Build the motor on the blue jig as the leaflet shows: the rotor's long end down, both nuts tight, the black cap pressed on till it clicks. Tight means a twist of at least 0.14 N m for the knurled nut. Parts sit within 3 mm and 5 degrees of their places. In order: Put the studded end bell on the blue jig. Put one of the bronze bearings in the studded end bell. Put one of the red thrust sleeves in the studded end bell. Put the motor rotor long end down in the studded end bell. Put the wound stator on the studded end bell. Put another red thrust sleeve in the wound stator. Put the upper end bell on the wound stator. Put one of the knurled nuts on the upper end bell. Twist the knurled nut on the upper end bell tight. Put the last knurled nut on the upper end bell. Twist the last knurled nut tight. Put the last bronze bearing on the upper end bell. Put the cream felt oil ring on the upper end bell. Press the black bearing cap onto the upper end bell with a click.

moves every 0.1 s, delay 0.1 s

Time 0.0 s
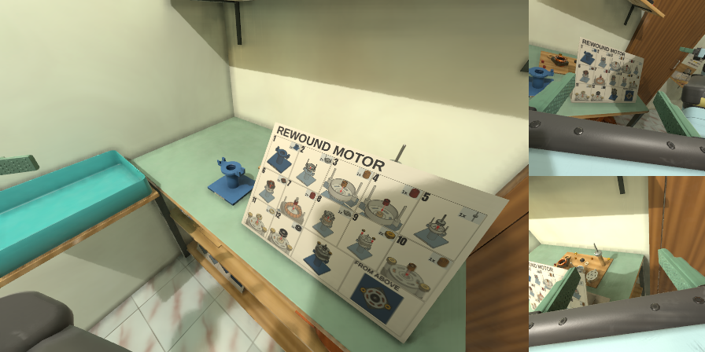C540 R610510255522529593597500477110e633557176 L427531288592507538538479410110e364590223 E516540

hold
R500498500 L500498500
R500492499e500494502 L500492499e502498506
R499485499e500487503 L500485499e504494509
R499479499501500500500e500481502 L500479500501500500500e504487509
R500474499e500476501 L500475500e501482510
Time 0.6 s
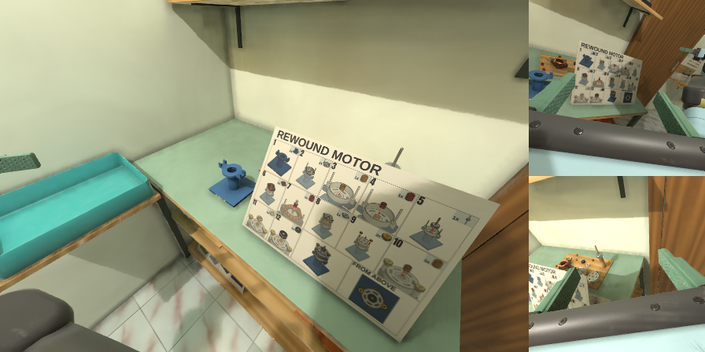C540 R610510257522529593597500477110e634558179 L427531290592506538538480410110e366592228 E516540

R500470499e501472500 L499471499e499479511
R500472499e500472499 L499472499e500479509
R500474499e499475498 L500474499e501479506
R500477499501500499500e499479498 L500477499501500500500e502481503
R500478499e498480498 L500479500e502482502
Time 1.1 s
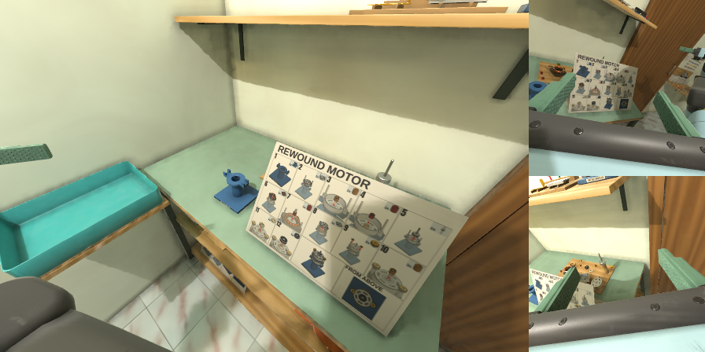C540 R612509261522528594597500477110e635557183 L428530294592506538538480410110e367595238 E516540

R499480499e498481498 L500480500e503482501
R499478499e498478497 L500478499e502480502
R500478500e498477496 L500478500e502480502
R501480501e497479496 L500480500e502481501
R500484501e497482496 L500483501499500500500e503483500
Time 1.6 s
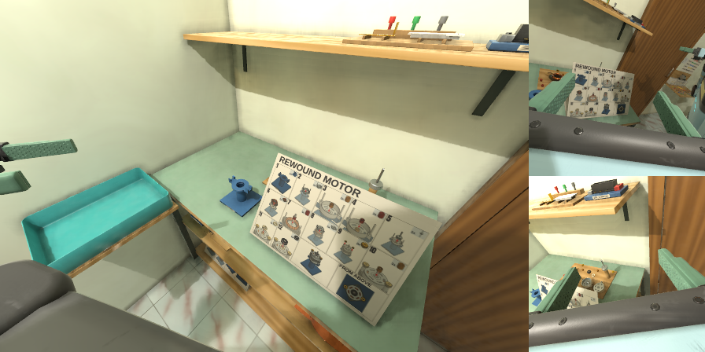C540 R614511269522527594597500477110e636560190 L431533302592505538538481410110e371598247 E516540

R501490502499500501500e496487497 L500489502e505486498
R501497504498500501500e496493499 L501496503498500500500e505492498
R501502504 L501501503
hold
hold
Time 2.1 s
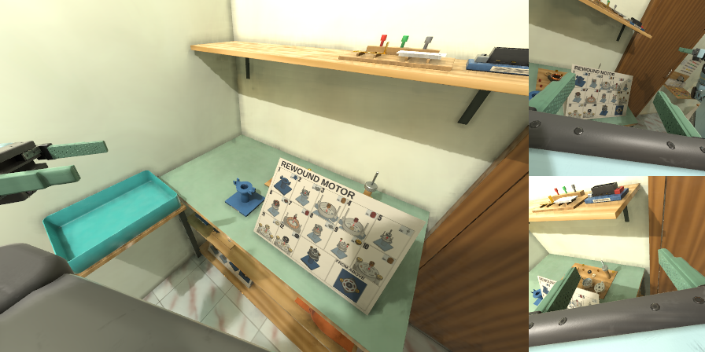C540 R616517277521530593597500477110e637564195 L433538310593506537538478410110e375602253 E516540

hold
hold
B501500503
B502501510
B504502520
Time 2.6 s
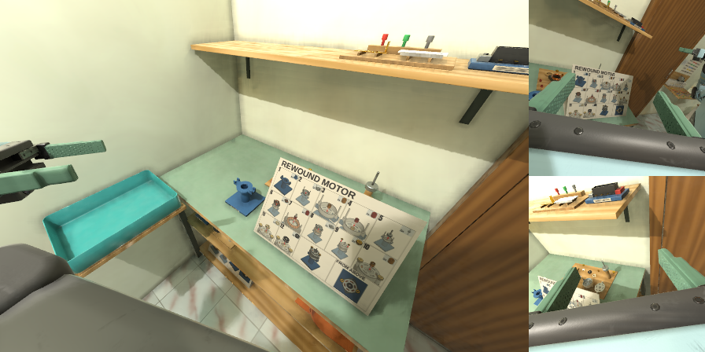C540 R616516277522529593597500477110e637563195 L433537309592506538538479410110e374602253 E516540

B506502531
B508503541
B509504550
B511505557
B512506564
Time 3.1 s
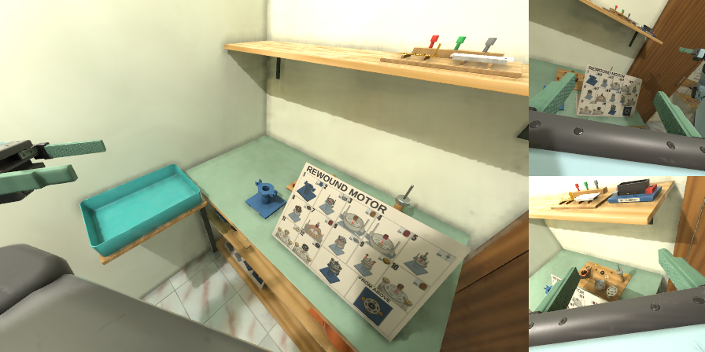C540 R616516277522529593597500477110e637563195 L433537309592506538538479410110e374602253 E516540

B513506570
B514506575
B515507578
B515507580
B515507580
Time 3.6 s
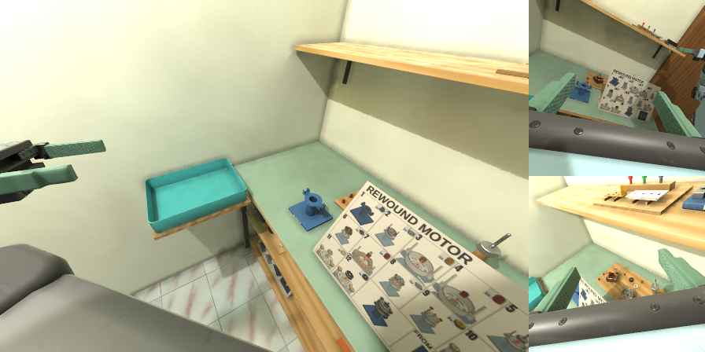C540 R616516277522529593597500477110e637563195 L433537309592506538538479410110e374602253 E516540

B514507580
B514507577
B514506574
B513506569
B512506564
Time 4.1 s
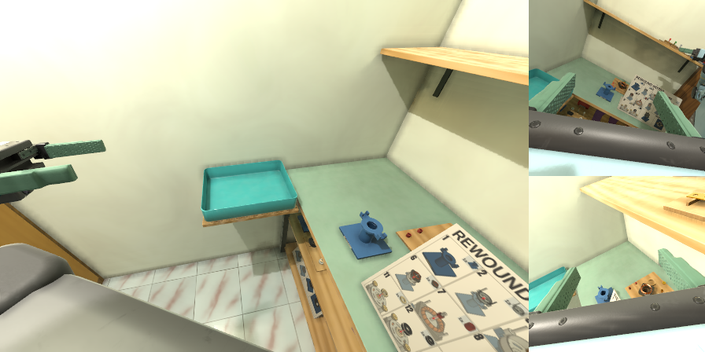C540 R616516277522529593597500477110e637563195 L433537309592506538538479410110e374602253 E517540

B511505556
B509504547
B507503539
B505502530
B504501520
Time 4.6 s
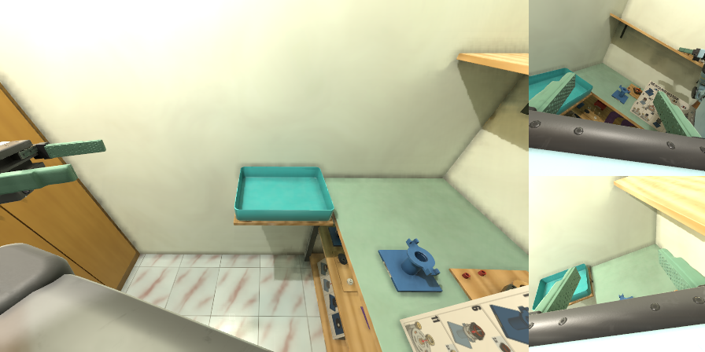C540 R616516277522529593597500477110e637563195 L433537309592506538538479410110e375602253 E517540

hold
hold
hold
hold
hold
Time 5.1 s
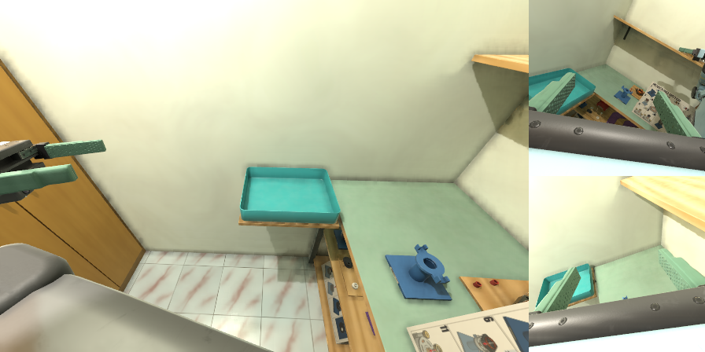C540 R616516277522529593597500477110e637563195 L433537309592506538538479410110e375602253 E516540

hold
E496500
E479500
E451499
E418499
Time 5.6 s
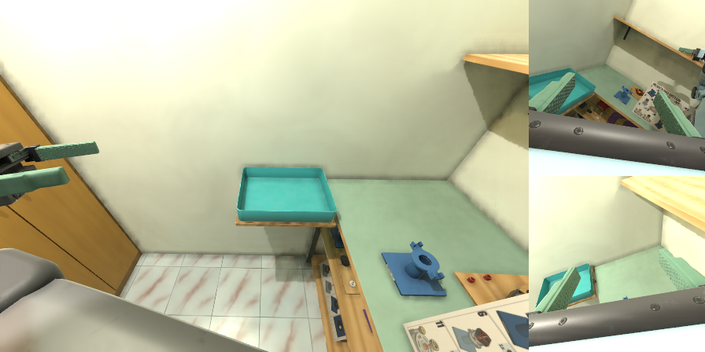C540 R612516285515529595599500485110e639563206 L427537304589506544545479413110e373602244 E512540

E388499
E364499
E349499
E344498
E351498
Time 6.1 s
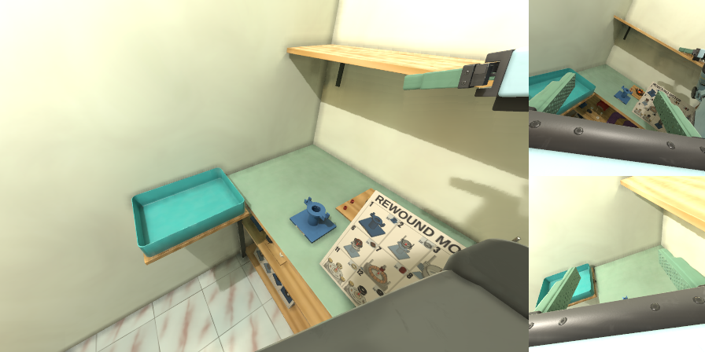C540 R548516346450529582585500552110e620563303 L394537241539506592590479463110e392602159 E472539

E367498
E392499
E425499
hold
hold
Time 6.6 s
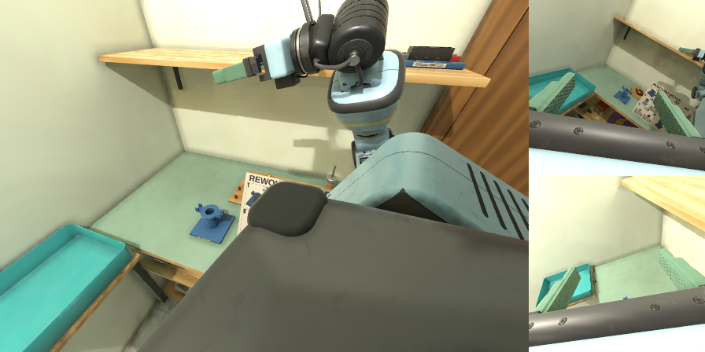C539 R478516355415529543545500589110e562564356 L403538185486506599596479515110e444602115 E440539

hold
hold
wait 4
R499501500
R498502500499500499500
R497503500498500499500
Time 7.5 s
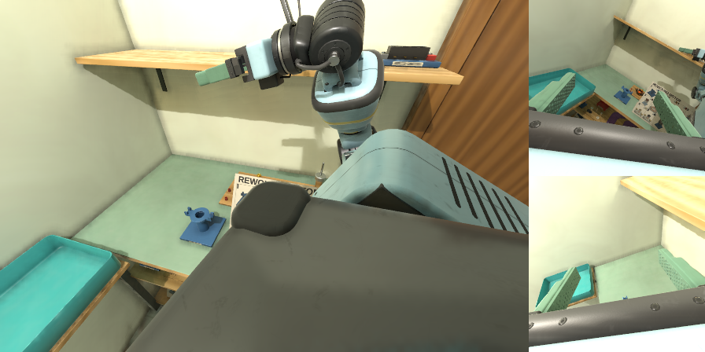C539 R475517354414530541543501590110e560563357 L404538183484506598596479517110e446602114 E439539

R495504501498501499500e496499502
R494506501497501498500e494499502
R492508501496501498500e495498502
R492509501496502497500e496496502
R490512501496502496500e496495503
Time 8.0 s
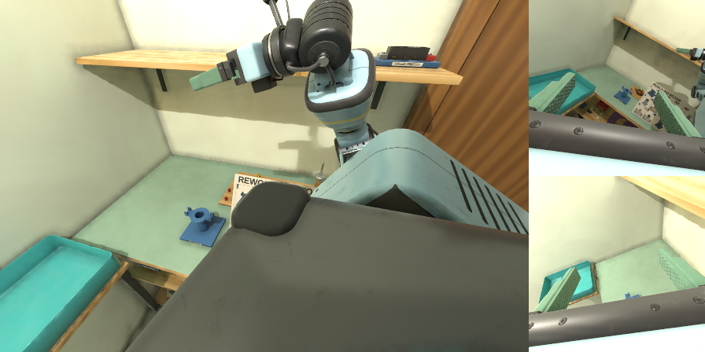C539 R472521355416536541545504589110e558562358 L403538183484506598596479517110e446602114 E439539

R491510501495503497500e496494503
R489515501494503496500e495496503
R490514502495504496500e495494502
R490516503495504495500e495493502
R490517503494505495500e495493503
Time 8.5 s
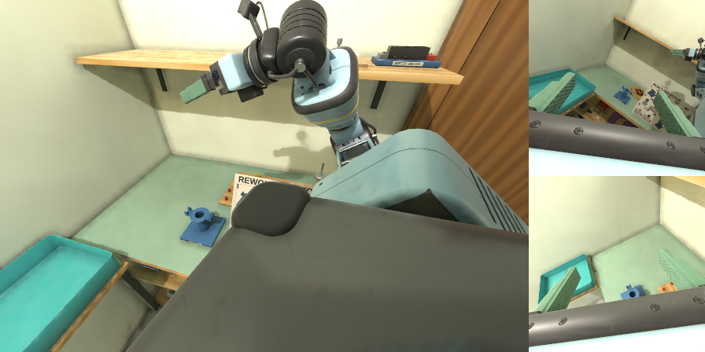C539 R466528356422546542552509585110e555559359 L403538183484506598596479517110e446602114 E439539

R490518503494506495500e495493503
R492518504495506495500e495492502
R493520504495507494500e495491502
R494522505495508494500e496493502
R496520506495508495500e497492501
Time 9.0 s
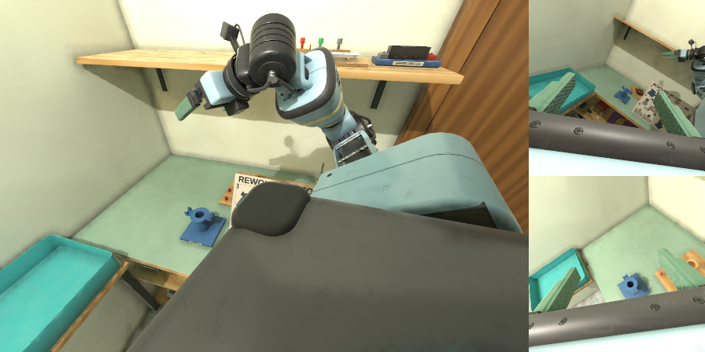C539 R462538358433557547563512577110e552555361 L403538183484506598596479517110e446602114 E439539

R497522507495509494500e498492502
R499522508496509494500e498492501
R500520508497509495500e499493501
R502521509497510495500e499493501
R503521509497510495500e499494501
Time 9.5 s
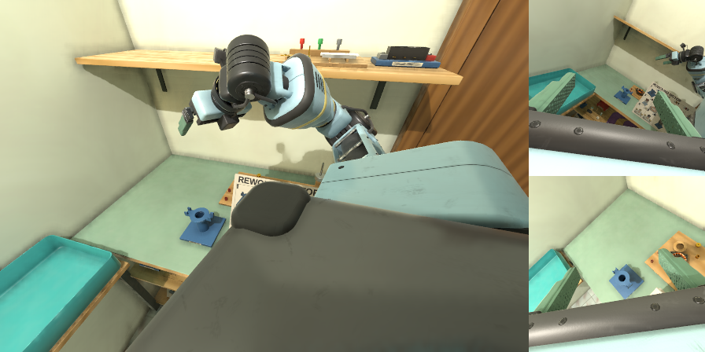C539 R461550363448567552576510564110e552551361 L404538183484506598596478517110e446602113 E439539

R505518509498510496500e500493500
R506519509498510496500e502495500
R507518510498510496500e501495500
R507516509499509496500e501494500
R507516508499509496500e499495500
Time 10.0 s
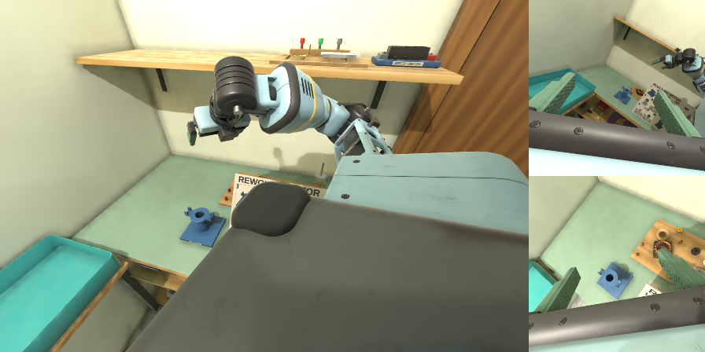C539 R464560368463573558587506549110e552548361 L404537183484506598596479517110e446602113 E439539

R508513508499509497500e501496500
R508512508500508498500e503498500
R507512507500506498500e501498499
R506509505500505498500e502499500
R506507505500505498500e501497500
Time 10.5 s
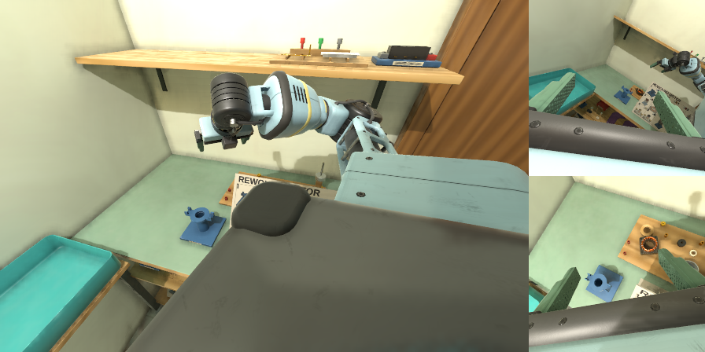C539 R468566372474574562593502536110e553546361 L403537183484506598596479517110e446602114 E439539

R505508504500504498500e500498500
R503503503500503499500
R502502502500502500500
R501502501
R501501500
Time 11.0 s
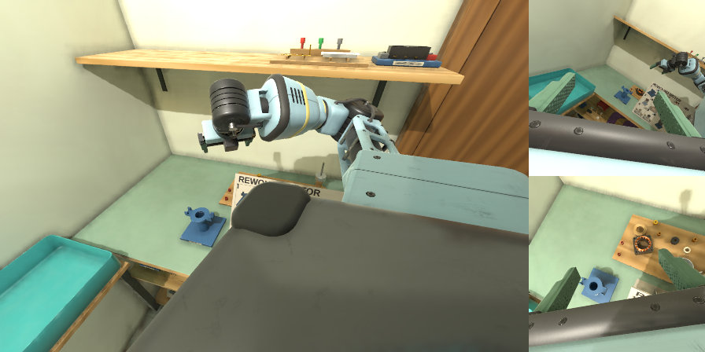C539 R470568373479575563595501531110e553546361 L404537183484506598596479517110e446602113 E439539

hold
hold
R506499502497500499480
R515499506494500498500
R527505510492499497500
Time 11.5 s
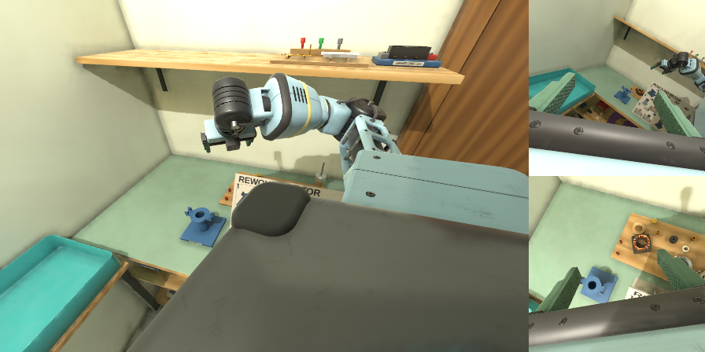C539 R473568374480578560595500531092e557545360 L404537183484506598596479517110e446602113 E439539

R536514514490499496500
R541523516488499496500
R542528516488499496500
R540531515489499496500
R538533514489499496500
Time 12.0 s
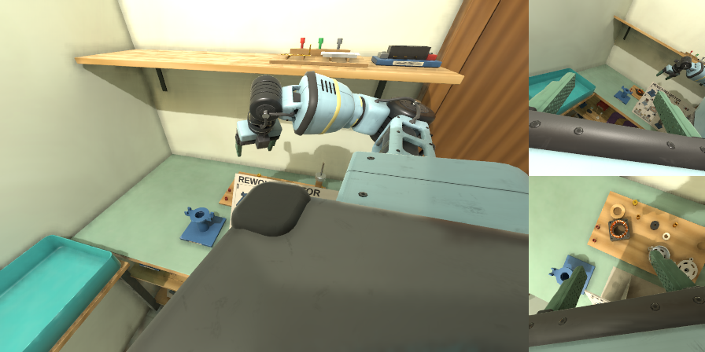C539 R494581382485589542594500533090e578542350 L404537183484506598596479517110e446602113 E439539

R536534513489499496500
R534536512490499496500e519498486
R532539511491499496500
R529541511492499497500
R526545509493499497500
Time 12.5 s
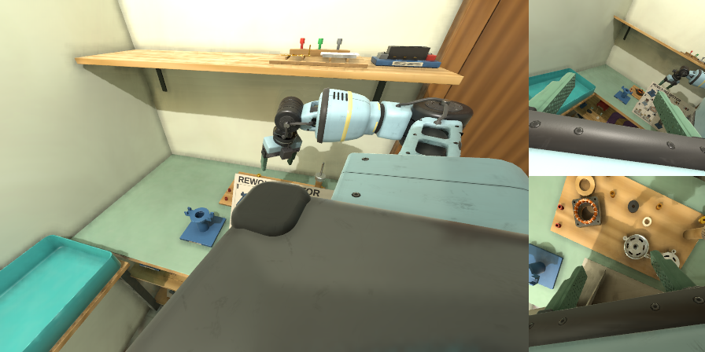C539 R512601389491596525594500535090e587540343 L403538183484506598596479517110e446602114 E439539

R522546508494500497500
R516547506495500498500
R510546504497500499500
R505538502498499499500
R502528500
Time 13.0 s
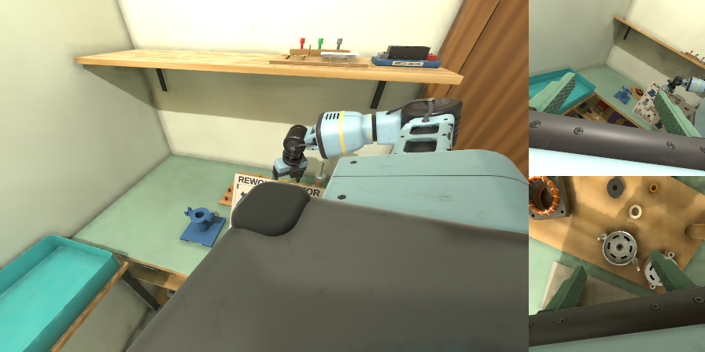C539 R519625391494598517593500536090e584540346 L403538183484506598596479517110e446602113 E439539

R501514500
R500504500
hold
hold
R500510501
R500520503500499500500
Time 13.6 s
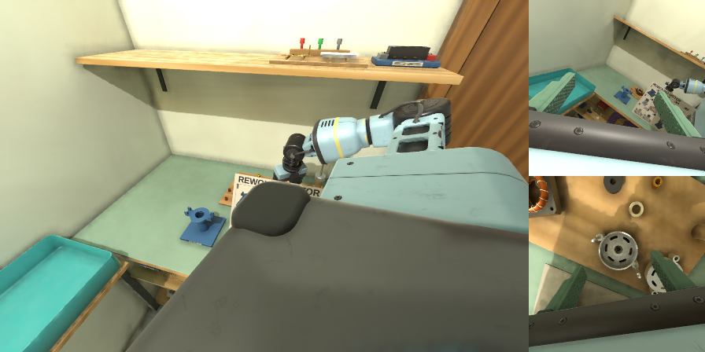C539 R519629392494598517593500536090e582541347 L403538183484506598596479517110e446602114 E439539

R500527503
R499529501
R500528500
R500524499500500500500
R500519500
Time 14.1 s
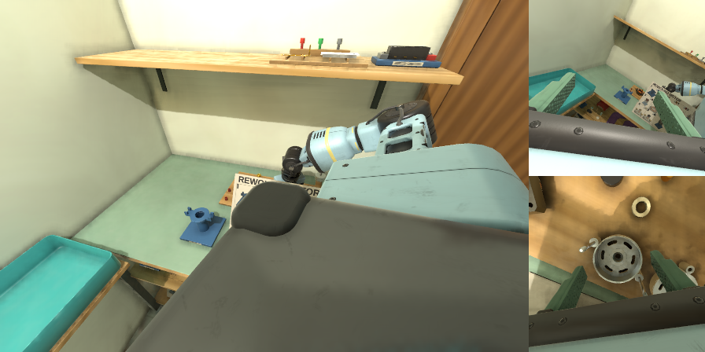C539 R520644392494598516593500537090e576545351 L404538183484506598596479517110e446602114 E439539

R501514500
R500507500
R500502500
hold
hold
R500500500500500500473
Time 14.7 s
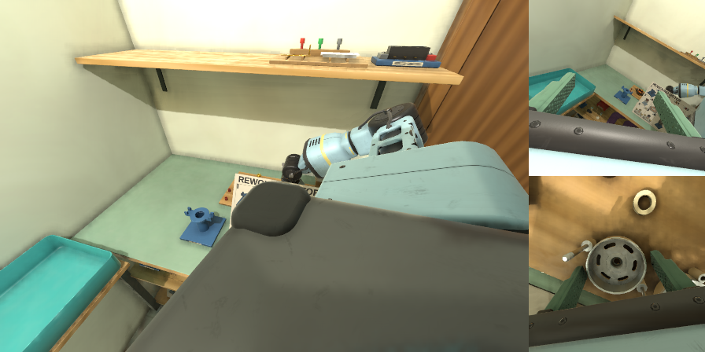C539 R520649392494598516593500537090e575546352 L403538183484506598596479517110e446602114 E439539

hold
hold
hold
R500498500
R500488500
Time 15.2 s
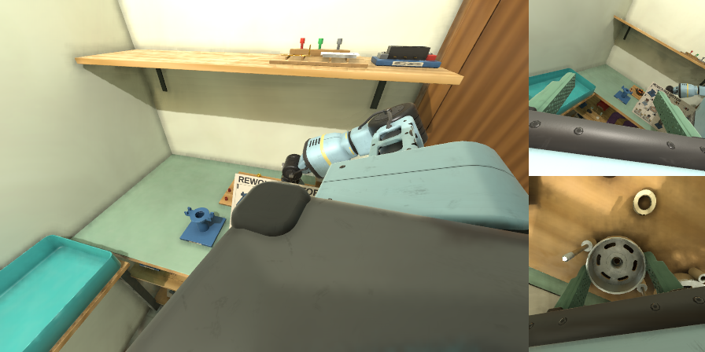C539 R520649392494598516593500537073e575546352 L403538183484506598596479517110e446602114 E439539

R499478501e512496493
R495476504
R489480508500499500500
R478482514500498500500
R466482518500497500500
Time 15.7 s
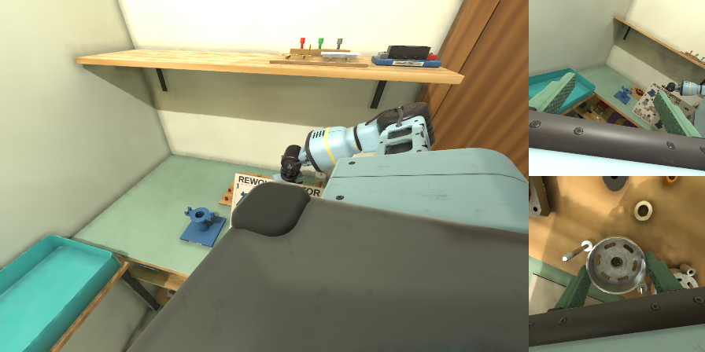C539 R517638395494598517592500538073e576545351 L404537183484506598596479517110e446602113 E439539

R457483517500497500500
R454485514500497500500
R452485509500497500500
R451486505500497500500
R450486500500496500500
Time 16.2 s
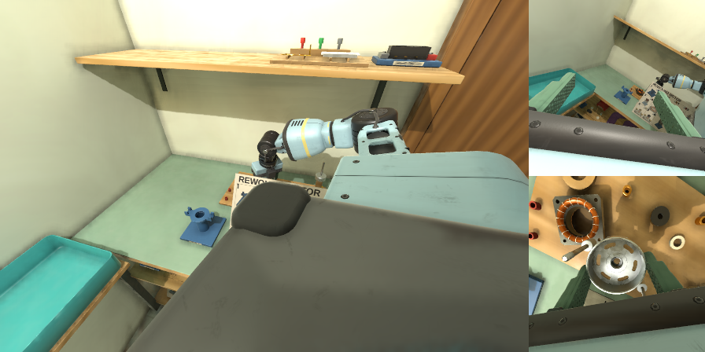C539 R493630402493599515590500543073e559551359 L404537183484506598596479517110e446602113 E439539

R450486495501496500500
R451486489501496500500e466502507
R451487484500496500500e465500506
R453488479500496500500
R456491474500496500500
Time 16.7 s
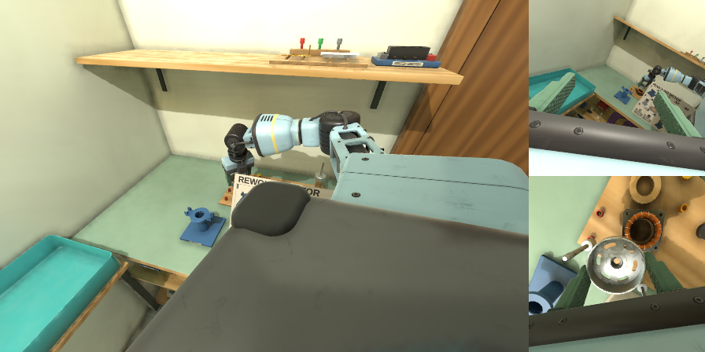C539 R466623397492599515587500550073e540553363 L404538183484506598596479517110e446602113 E439539

R459490470500496501500
R463492466500496500500
R467494461500496500500
R471495458500496500500
R476497458500497500500e480499498
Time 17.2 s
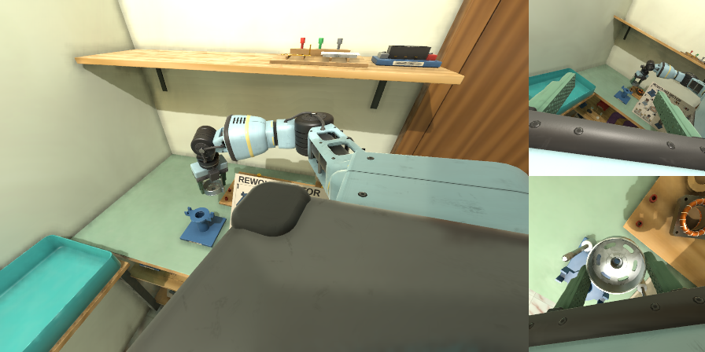C539 R446619379491598515583500556073e526554363 L404537183484506598596479517110e446602113 E439539

R482500459499498500500e483499498
R489505469499498500500
R495509480500498500500
R498505490
hold
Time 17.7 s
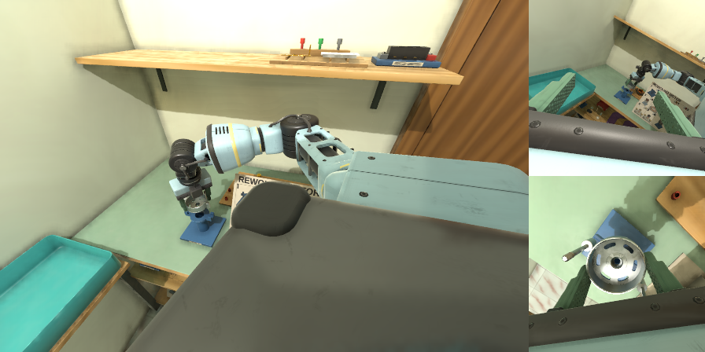C539 R439621363490598514580500559073e520555362 L404538183484506598596479517110e446602114 E439539

hold
hold
R501501500
R502504500
R502505500
R501506500
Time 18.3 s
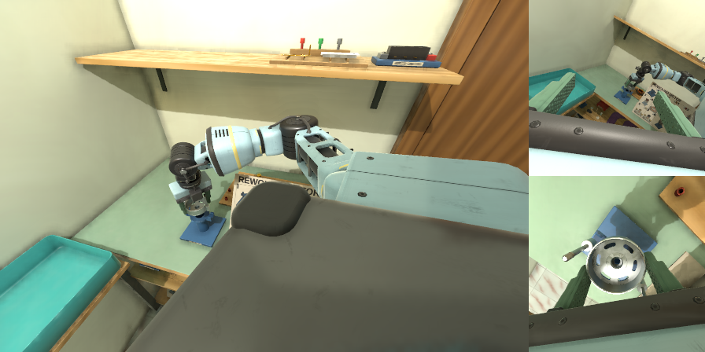C539 R439622362490598514580500559073e521556362 L404538183484506598596479517110e446602114 E439539

R500506500
R500506500
R500505500
R500505500
R500505500
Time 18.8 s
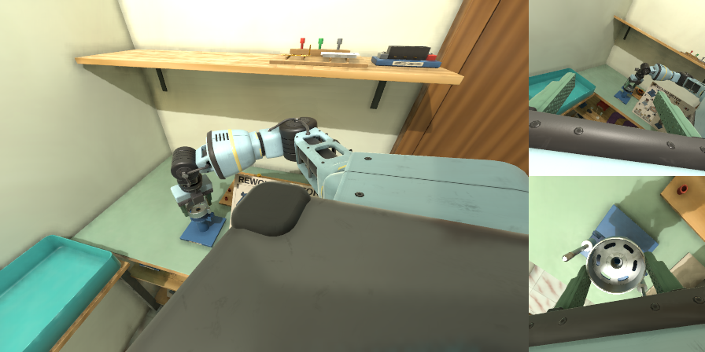C539 R439625362490598514580500559073e520557362 L404537183484506598596479517110e446602113 E439539

R500505500
R501506500
R501506500
R500506500
R499505500
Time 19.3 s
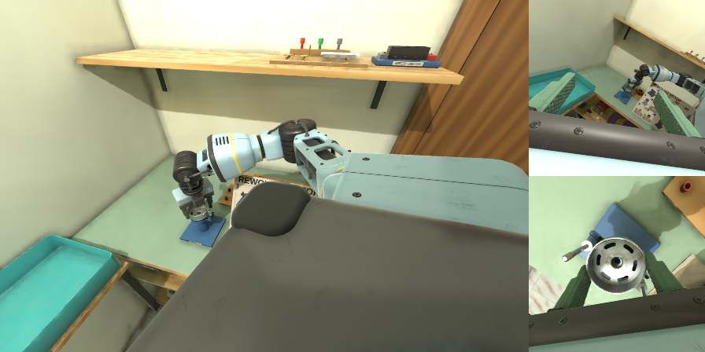C539 R439629362490598514580500559073e520558362 L404537183484506598596479517110e446602113 E439539

R500505500
R500505500
R500506500
R500506500
R501507500
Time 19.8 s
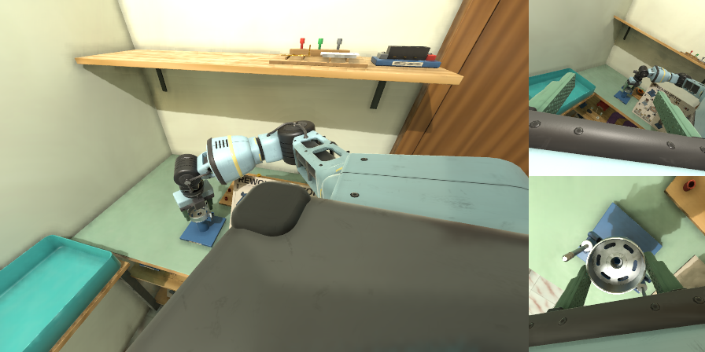C539 R439631363490598514580500559073e520559362 L403538183484506598596479517110e446602114 E439539

R500500500
hold
hold
hold
hold
hold
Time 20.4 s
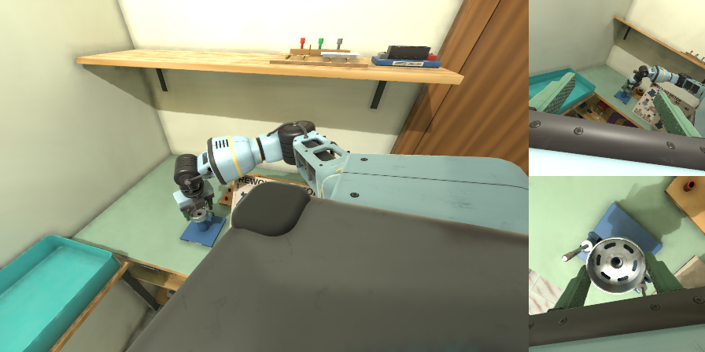C539 R439630362490598514580500559073e520559362 L404537183484506598596479517110e446602114 E439539

R501500500500500500514
hold
hold
hold
R500498500
R500489500
